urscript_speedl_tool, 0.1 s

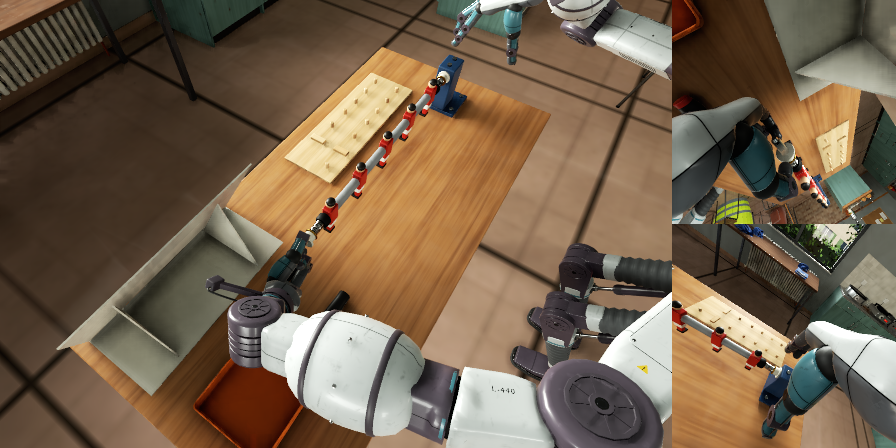R 371 556 870, 0 100 0, -82 0 57, 119, tips 21 -14 152, 30 130 154, 6 130 155. L -56 693 393, 42 -2 91, 8 -99 -6, 26, tips 24 -26 133, 25 -90 135, 9 -55 93. Camera 1619, 1 84 54, 100 -1 0

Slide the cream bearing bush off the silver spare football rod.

speedl(in_tool([0.000, 0.000, 0.000, 0.00, 0.00, 0.00]), a=5) # right
rq_move(0) # right
set_thumb([0.000, 0.000, 0.000]) # right
set_index([0.000, 0.000, 0.000]) # right
set_middle([0.000, 0.000, 0.000]) # right
speedl(in_tool([-0.001, 0.005, 0.013, 0.00, 0.00, 0.00]), a=5) # left
rq_move(199) # left
set_thumb([0.000, 0.000, 0.000]) # left
set_index([0.000, 0.000, 0.000]) # left
set_middle([0.000, 0.000, 0.000]) # left
